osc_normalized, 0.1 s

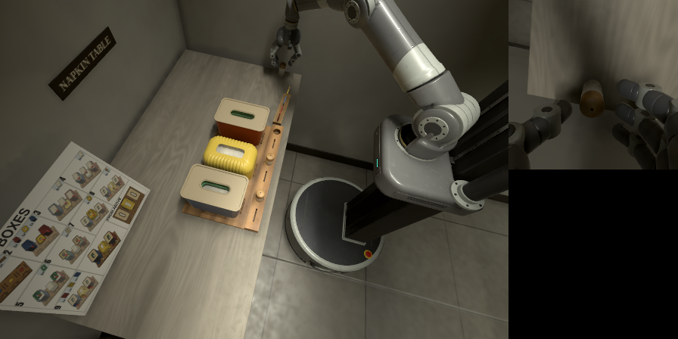R 565 -518 85, 0 0 -100, 98 18 0, 50, tips 0 -37 176, 30 35 178, 0 36 178, -30 35 178. Base. Camera 489 553 836, 7 -48 -88, -96 -26 7

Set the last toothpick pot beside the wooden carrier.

[-0.001, -0.003, -0.033, 0.000, 0.000, 0.000, 0.38, 0.000, 0.000, 0.000, 0.000, 0.000, 0.000, 0.000, 0.000, 0.000, 0.000, 0.000, 0.000, 0.000, 0.000, 0.000]
